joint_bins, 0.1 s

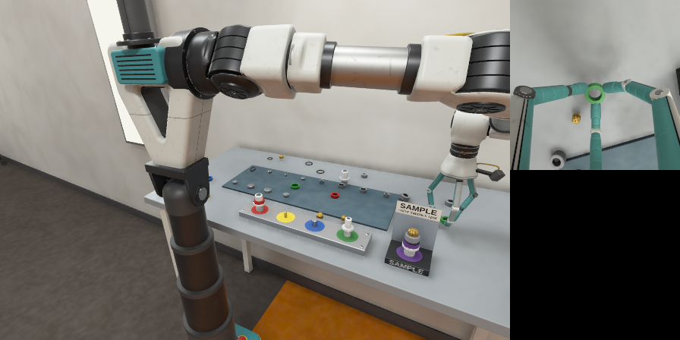R joints 53 86 -80 75 -85 64 42, 388 -624 39, 0 0 -100, -57 82 0, 23, tips 0 -18 198, 15 10 198, -15 10 198. Torso joints 505. Base. Camera -466 -507 561, 78 47 -42, 48 -87 -8

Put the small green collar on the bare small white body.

129 130 130 140 123 131 140 13 128 128 128 128 128 128 128 128 128 128 128 128 128
